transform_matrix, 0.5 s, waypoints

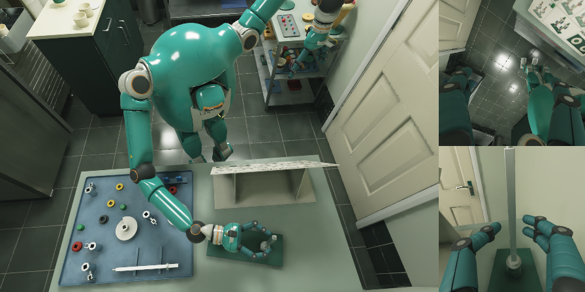R 682 -140 137, 66 75 -2, 75 -66 1, 36, tips 0 -27 145, 12 26 146, -12 26 146. L 300 321 360, 0 0 -100, 0 -100 0, 126, tips 0 75 145, 12 -74 147, -12 -74 147. Base. Camera 703 -310 939, -44 26 -86, 55 84 -3
right matrix: 0.000 0.752 0.659 0.682 0.022 -0.659 0.752 -0.140 1.000 0.015 -0.016 0.137; gripper: 0.036; thumb: 0.000 -0.027 0.145; index: 0.012 0.026 0.146; middle: -0.012 0.026 0.146
left matrix: 1.000 -0.003 0.003 0.300 -0.003 -1.000 -0.001 0.321 0.003 0.001 -1.000 0.360; gripper: 0.126; thumb: 0.000 0.075 0.145; index: 0.012 -0.074 0.147; middle: -0.012 -0.074 0.147
base: 0.000 0.000 0.000

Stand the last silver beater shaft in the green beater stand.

right matrix: 0.000 0.752 0.659 0.646 0.022 -0.659 0.752 -0.182 1.000 0.015 -0.016 0.149; thumb: 0.000 -0.026 0.145; index: 0.012 0.025 0.146; middle: -0.012 0.025 0.146
